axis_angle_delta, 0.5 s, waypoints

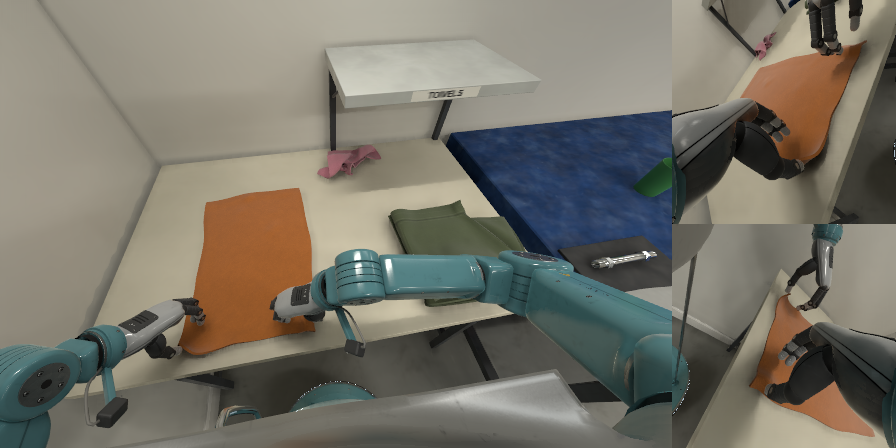R 303 41 46, 5 -1 -100, 21 98 1, 43, tips 15 18 124, 21 76 125, 4 76 125. L 301 268 47, 0 0 -100, -88 47 0, 44, tips 15 -18 124, 21 -76 126, 4 -76 126. Base. Head -8 52. Camera 141 -10 559, 61 -8 -79, -14 -99 0

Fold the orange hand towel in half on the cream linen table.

right position: 0.2 -0.2 2.2; rotation: 0.36 -0.34 -0.87 5.3; gripper: 4.4; thumb: 0.0 0.0 0.0; index: 0.0 0.0 0.0; middle: 0.0 0.0 0.0
left position: 0.1 0.2 1.3; rotation: -0.36 -0.90 0.24 2.1; gripper: 4.4; thumb: 0.0 0.0 0.0; index: 0.0 0.0 0.0; middle: 0.0 0.0 0.0
base: 0.0 0.0 0.0
